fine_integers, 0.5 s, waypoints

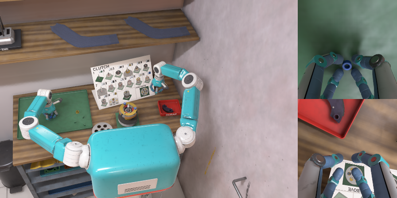R 576 -269 128, 0 1 -100, 34 94 1, 24, tips 0 -19 123, 19 0 123, 0 19 123, -19 0 123. L 543 443 16, -1 0 -100, -32 -95 0, 24, tips 0 19 123, 18 0 123, 0 -19 123, -18 0 123. Base. Camera -672 176 1555, 63 -20 -75, -21 -97 9
57561,-26901,12751,-5443,-30895,-148,2447,0,-1864,12296,1861,0,12294,0,1923,12326,-1883,0,12297,54280,44263,1607,30992,-5077,-78,2398,0,1877,12291,1823,0,12279,0,-1861,12280,-1844,0,12296,0,0,0

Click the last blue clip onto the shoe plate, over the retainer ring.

57577,-26902,12744,-5442,-30896,-147,2461,0,-1849,12294,1792,0,12294,0,1893,12320,-1868,0,12299,54276,44274,1472,30995,-5076,-76,1226,0,1117,12295,1263,0,12288,0,-1299,12290,-1141,0,12301,-9,2,-1
